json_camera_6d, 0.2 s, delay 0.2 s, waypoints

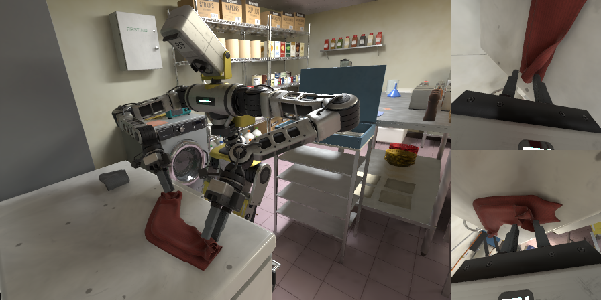R -192 131 764, 43 89 -14, 9 11 99, 30. L -33 202 534, -36 89 -27, 47 42 78, 30. Base. Camera 1266, -6 -94 -34
{"right": {"position": [-0.192, 0.131, 0.764], "rotation": [-0.899, 0.437, 0.031, 0.088, 0.112, 0.990], "gripper": 0.030}, "left": {"position": [-0.033, 0.202, 0.534], "rotation": [-0.808, -0.153, 0.569, 0.466, 0.425, 0.776], "gripper": 0.030}, "base": [0.000, 0.000, 0.000]}

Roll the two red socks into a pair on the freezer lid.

{"right": {"position": [-0.204, 0.105, 0.765], "rotation": [-0.900, 0.434, 0.039, 0.096, 0.111, 0.989], "gripper": 0.030}, "left": {"position": [-0.025, 0.178, 0.541], "rotation": [-0.805, -0.156, 0.572, 0.470, 0.421, 0.776], "gripper": 0.030}, "base": [0.000, 0.000, 0.000]}
